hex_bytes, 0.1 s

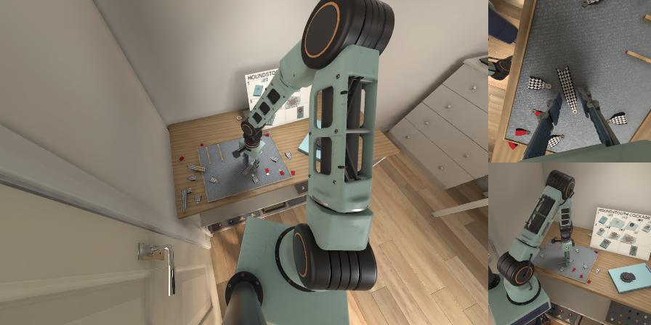R 32 701 409, 0 100 0, -80 0 60, 40. Base. Camera 730, 0 86 52, 100 0 0

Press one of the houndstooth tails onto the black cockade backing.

800800800800800800B5F800800800
